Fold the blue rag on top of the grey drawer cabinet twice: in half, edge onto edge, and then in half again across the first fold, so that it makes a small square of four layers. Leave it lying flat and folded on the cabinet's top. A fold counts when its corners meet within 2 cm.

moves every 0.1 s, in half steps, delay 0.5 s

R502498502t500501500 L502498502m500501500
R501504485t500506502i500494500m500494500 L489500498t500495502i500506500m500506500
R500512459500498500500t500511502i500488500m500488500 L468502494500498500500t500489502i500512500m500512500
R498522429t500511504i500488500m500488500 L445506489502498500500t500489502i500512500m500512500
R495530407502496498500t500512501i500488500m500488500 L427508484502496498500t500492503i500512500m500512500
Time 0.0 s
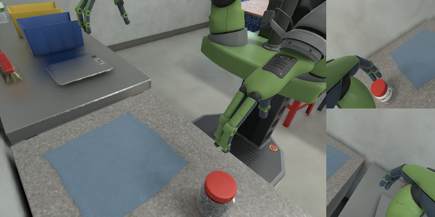C540 R463557419500600500422500437118t515472641i523610644m506610644e533453500 L546572322500600500578500563118t515527641i523390644m506390644e639457360

R494534393t500510500i500488500m500488500 L416508481502496498500t500490500i500512500m500512500
R495536385502496498500t500505498i500488500m500488500 L410508480502496498500t500492499i500512500m500512500
R496536380502496498500t500504499i500488500m500488500 L406508479502496498500i500512500m500512500
R497538378t500505501i500488500m500488500 L404508479502496498500t500495500i500512500m500512500
R495538378502496498500t500508499i500488500m500488500 L406510479502496498500t500492499i500512500m500512500
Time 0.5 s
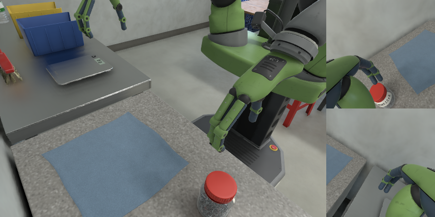C540 R462561409501600501423501436096t515485645i523596644m506597644e530454491 L539573320501600501577499564097t515516644i523404644m506404644e633459357

R495538376t500508499i500488500m500488500 L406510481502496500500t500491500i500512500m500512500
R495540378502496500500t500506500i500495500m500495500 L410520482500496500500t500493501i500505500m500505500
R496546382500496500500t500509501i500495500m500495500 L417532483500496500500t500490501i500505500m500505500
R496558393500496500500t500512502i500497500m500496500 L430550486t500490501i500503500m500503500
R497572407t500512501 L442564487t500489501
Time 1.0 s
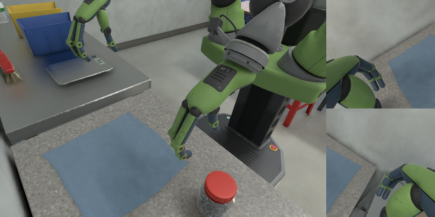C540 R461569384503600503425504434067t515495645i523576644m506577644e523462469 L519575315503600503575496566067t515506644i523424644m506424644e617467350

R497580425t500503500i500497499 L453570491t500498501i500503500m500502500
R500582439t500511502i499492498m500496499 L460568492t500489502i499508498m500505499e446554485
R499576453t500503500i500501500m500501500 L466558495t500496500i500499500m501500500
R500568461t500507501i500498500m500499500 L472550494t500498499i500497500m500499500
R499548474t500499499i501504501m500502500 L481536498t500501499i500498500m500499500
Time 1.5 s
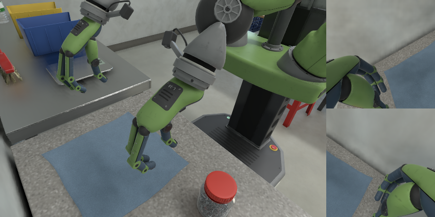C540 R460580360504600504427505432043t515509646i523567644m506567644e518476449 L503583312504600504573494568044t515492646i523433644m506432644e601478346

R501526485m500501500 Lt500499500i500499500m500499500
R502508498500500500500 L496506501
hold
hold
hold
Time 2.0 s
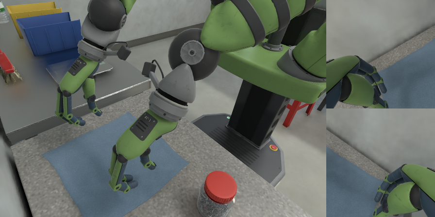C540 R459595349504600504427505432033t515517647i523564643m506566644e516488437 L495596310504600504573495568038t515486646i523434643m506434644e592487344

hold
hold
R500496502 L503496504
hold
R502494502
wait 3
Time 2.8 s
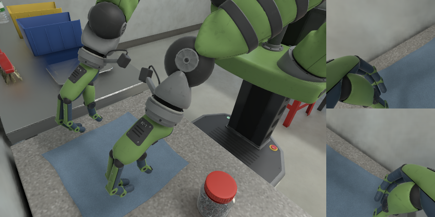C540 R459597349504600504427505432036t515515646i523566644m506567644e516489436 L495597310504600503573495568037t515485647i523433643m506433644e592488344

R501514504 L502512502
R501530504 L502528502
R501544504 L503542504
R500546502498500500500 L501544504
R502542502 L501540504
R502534502 L500534502
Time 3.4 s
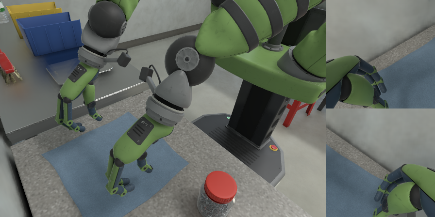C540 R459596349504600504427505432036t515515646i523566644m506567644e516489436 L495597310503600503573495568037t515485647i523433643m506433644e592488344

R502526502 L500526502
R500520502 L500520502
L502512502
hold
hold
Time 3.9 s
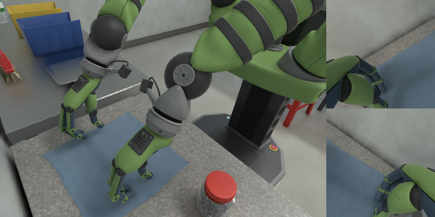C540 R459606349504600503427505432036t515515646i523566644m506567644e516493432 L495605310504600503573495568037t515485647i523433643m506433644e588491344

Ri499501500
Li501499501
Ri500502501
Lt499499500
Rt500505500i500496500m500496500 L502506502502500498500t500495500i500504500m500504500
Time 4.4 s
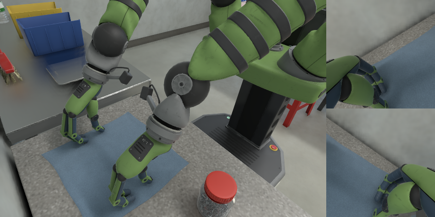C540 R459607349504600503427505432037t515515646i523566643m506567643e516494432 L495607310503600503573495568037t515486646i523434643m506433643e587492344

R500506502502500498500 L500504502
R500506502504500497500t500505500i500495500m500495500 L500504502503500495500t500495500i500505500m500505500
R500506502503500495500t500505500i500496500m500496500 L502504500503500495500t500495500i500504500m500504500
R500506502503500495500t500505500i500496500m500496500 L502504500503500495500t500495500i500504500m500504500
R501504504503500495500t500505500i500496500m500496500 L502506500503500495500t500495500i500504501m500504501
R500504502504500497500t500505500i500496501m500496501 L502506502503500495500t500495500i500504501m500504501
R500506502504500497500t500505500i500497501m500496501 L502506502t500495500i500504501m500505501
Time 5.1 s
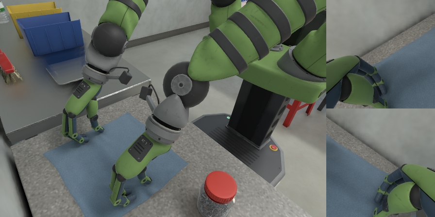C540 R459607349505600504427506432028t515518647i523562643m506562643e515495432 L495607310505600505573493568028t515482647i523439643m506438643e587493344

R500506502504500497500t500505500i500496501m500496501 L502506502503500495500t500495500i500504500m500505500
R501508504505500495500t500505500i501495500m500495500 L502506502503500495500t500495500i500504500m500505500
Rt500505500i501496500m500495500 L502506502505500495500t500495500i500504500m500505500
R501506504505500495500t500505500i500495500m500495500 Li500504500m500505500
R501506504i500496500m500495500 L502506500504500497500t500495499i500504500m500505500
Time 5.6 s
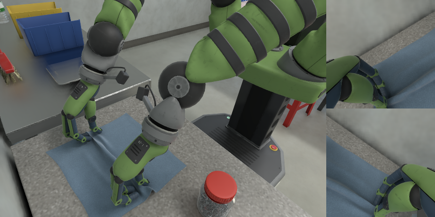C540 R459607348507600506427509432017t515524647i523555644m506556644e513496433 L494607310507600506573490568015t515476647i523446644m506445644e587495342

Rt500505500i500495500m500495500 Li500504500m500505500
R501506504t500505499i500496500m500495500 Lt500499500i500504500m500505500
Ri500496500m500495500 Lt500502500i500504500m500505500
Rt500501500i500499500m500499500 Li500505500
Rt501513500i498493497m500496498 Lt500493500i499503499m500502499
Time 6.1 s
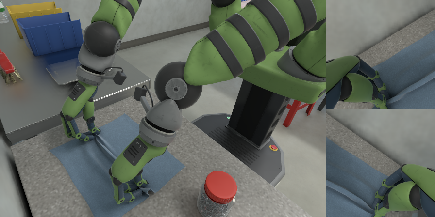C540 R459607348510599508427513433005t515527646i523547643m506548644e511498433 L494608310510599509573487567004t515472646i523453643m506453644e588497340

Rt502526497i496487493m499493495 Lt501479498i497508495m499505496
Rt503536494i494482490m499490494 Lt502466495i495514491m499508494
Lt503464494i495516490m499509494
Li496517490m499510494
Rt503535494m500490495
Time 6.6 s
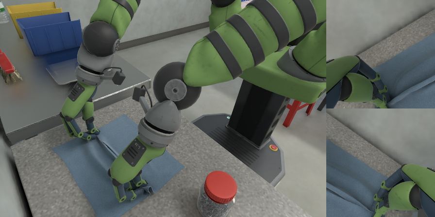C540 R459607348510599509427514433000t515529646i523543644m506543643e511498433 L494608310510599510573486567000t515472646i523457644m507458644e588497340

Lt503466494i494517490m499512494
Li497518490
L504504499
R498490502497500505500 L502486500496500503500t503466494i493517491
R498468502494500509500 L502466498491500508500
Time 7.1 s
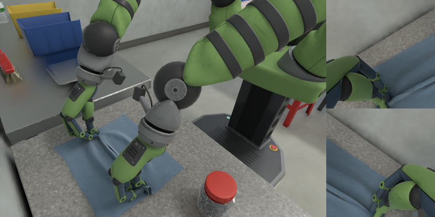C540 R460607348511599509427514433000t515532646i525541643m505542643e511498433 L494608310510599510573486567000t513468646i521456643m505457643e587498340

R496442501489500515500 L499440496486500513500
R496422499485500517500i493485492 L497420496485500515500t503466494
R488414492484500520500t503533494m499487494 L492414489483500516500
R480414484486500519500i494487493 L482414483483500518500t503465494
R473420477487500517500t504533494 L474420475485500515500
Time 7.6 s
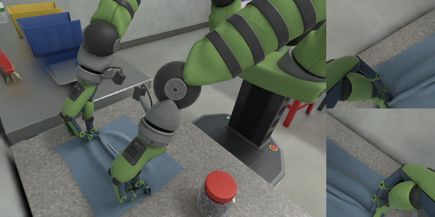C540 R459606348509599508427512433000t514532646i524540642m506543643e512497433 L494606310509599508573488567000t514468646i524457643m506457644e588496341

R470424472487500515500t505528494i494486492m502488494 L468424472487500515500
R470432472488500513500t504525493i494486492 L468432474488500513500
R472440473490500510500t504520493 L470438475488500513500e503496504
R477448476492500510500t501484501i500508502m501511504 L475446479490500510500e500500502
R478456482492500510500i501507502 L478456482491500508500
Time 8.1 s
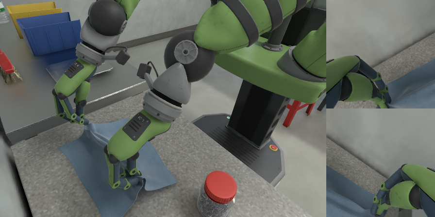C540 R455588344495600496426494432000t514548645i523537642m503538642e520486435 L490588306496600496573505568000t514468646i525458643m506457644e591485348

R485468487 L485470487495500505500
hold
Rt499486501i501503502 L498492500498500502500
Ri501502502
Ri501502502m500511506
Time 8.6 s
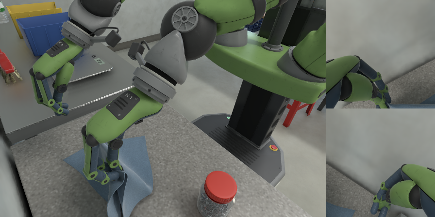C540 R449577339488599490427484433000t515552644i523541642m505534637e521485435 L484577300489599489573516567000t514468646i525458643m506457644e592483349

Rt498487500i501502502
hold
Rt497488500i501501501
Ri501501501
Ri501501501
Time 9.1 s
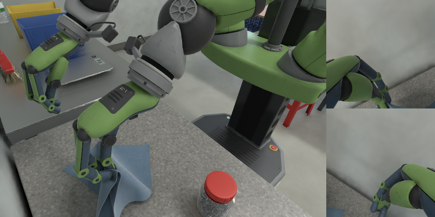C540 R448576338487599489427483433000t515550643i525542644m505534636e522485435 L483575299488599488572517567000t514468646i525458643m506457644e592483349

Ri501501501
hold
hold
Rt496489500
hold
Rm499511507
hold
hold
Ri500501501
Rm500508505
Rt497490499
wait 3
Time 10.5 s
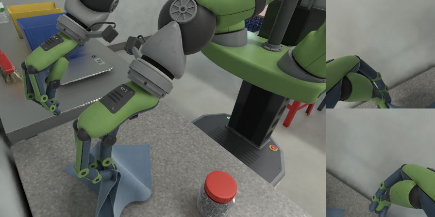C540 R448576338487599489427483433000t515548643i527545647m505538639e522485435 L483575299488599488572517567000t514468646i525458643m506457644e592483350

hold
Rm499507505
hold
hold
hold
hold
hold
hold
hold
hold
Rt498490500
Rt498490500
Rt498490499
hold
hold
hold
hold
hold
Ri500499500m499505503
hold
hold
hold
hold
hold
hold
hold
Rm500504502
hold
hold
hold
hold
hold
hold
hold
hold
hold
hold
hold
hold
hold
hold
hold
hold
hold
hold
hold
hold
Rm500504502
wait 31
Rm499504502
hold
hold
hold
hold
Rm500503502
hold
hold
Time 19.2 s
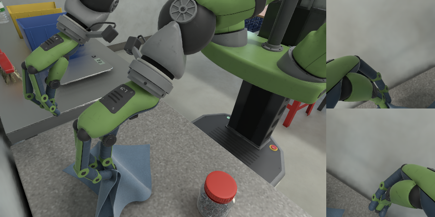C540 R448576338487599489427483433000t515548643i528545647m504542642e522485435 L483575299488599488572517567000t514468646i525458643m506457644e592483350

hold
hold
hold
hold
hold
hold
hold
hold
hold
hold
hold
hold
Rm500503502
hold
hold
hold
hold
hold
hold
hold
hold
hold
hold
hold
hold
hold
hold
hold
hold
hold
hold
hold
hold
hold
hold
hold
hold
Rt498489499
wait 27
Ri500499500
hold
hold
hold
hold
hold
hold
hold
Ri499499500
hold
Rm500503501
hold
hold
hold
hold
hold
hold
Rt498489498i499499500
hold
hold
Rt497488498
Rm501502501
Rt497487498
hold
Ri499498500
Rm500502501
Ri499498500
hold
hold
Rt496486498i499497499
Rm499502502
Ri499498500
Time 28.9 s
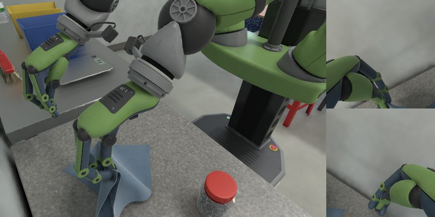C540 R448576338487599489427483433000t516550643i529548649m505543642e522485435 L483575299488599488572517567000t514468646i525458643m506457644e592483350

hold
hold
Rt496486498
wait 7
Rt496485498
hold
hold
hold
hold
R510504500501508496500t496484499i500501501m499503502 L502498502500504500500
R520510500503518493500t496477499i500506502m500510502 L502498502500506500500
R532518497506530489500t496469499i499509501m498516502 L502498502500508500500
R538522496507536486500t497469499i497513499m498520503 L500498502500510500500
R540524496509542484500t497473498i499510499m500515501 L500498502500510500500
R542528495509544484500t499480496i500507496m501507499 L500498500500512500500
R544528495509544484500i499504497 L500498502500512500500
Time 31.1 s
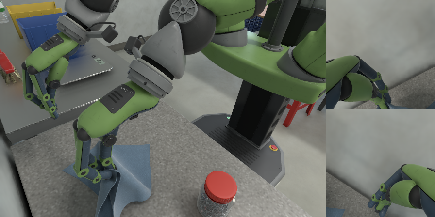C540 R449577338489599490425485436000t515548643i531554652m504543642e523486434 L483575299488599488573517566000t514468646i525458643m506457644e592483349

R544532497509542484500t499485497i498502497m502501500 L502496502500512500500
R546542497507534486500t499485498i497500497 L502498502500512500500
R548554496506526491500 L501498504500512502500
R546560495t500489498i498499498 L500498502500510502500
R542556495502506498500t500492499m501500500
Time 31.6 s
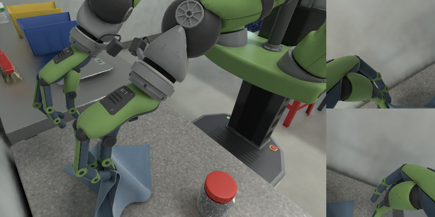C540 R457582337498600497408497460018t514531646i528565649m503564643e530490425 L483575299487599489578517560000t514468646i525458643m506457644e594484346

R526538499i499500499 L501496504500504500500
hold
R504504501t500495499
L500498502
Rt500496500i499500499
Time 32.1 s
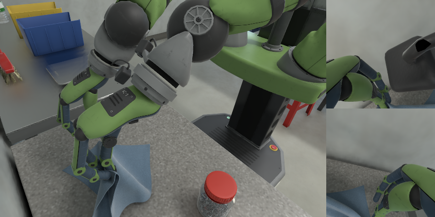C540 R468594336505600501403505477026t515523646i524565645m505564643e536496418 L483575299486599491583517554000t514468646i525458643m506457644e596485344

hold
R503504504
R503514504
R505526503
R505534503
R505538505500502500500
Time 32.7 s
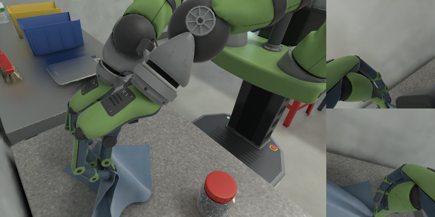C540 R469596336505600501403505477031t515519647i523564644m506564643e537497417 L483575299486599491583517553000t514468646i525458643m506457644e596485343

R505536505
R507530503
R507526503
R505520503
R503516504
